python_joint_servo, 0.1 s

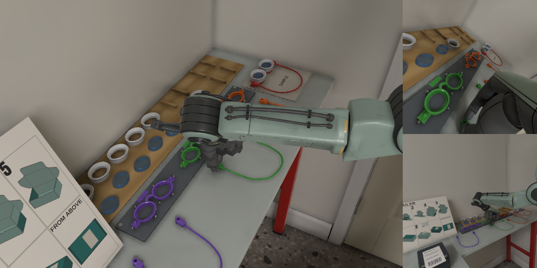R joints -18 4 84 -37 -97 102, 494 -3 771, 0 -2 -100, 7 -100 2, 0, tips 20 42 148, 22 69 149, 8 53 77, -13 50 68. Torso joints 736. Base. Camera 218 587 1428, 36 -66 -66, -88 -47 0
arm.servo_j([-0.309, 0.069, 1.468, -0.650, -1.693, 1.781])
arm.gripper.move(0.000)
arm.move_thumb(0.020, 0.042, 0.148)
arm.move_index(0.022, 0.069, 0.149)
arm.move_middle(0.008, 0.053, 0.077)
arm.move_ring(-0.013, 0.050, 0.068)
torso.move(0.736)
base.move(0.000, 0.000, 0.000)

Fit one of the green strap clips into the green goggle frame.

arm.servo_j([-0.309, 0.068, 1.481, -0.651, -1.702, 1.774])
arm.move_thumb(0.020, 0.046, 0.146)
arm.move_index(0.023, 0.065, 0.148)
arm.move_ring(-0.013, 0.052, 0.067)
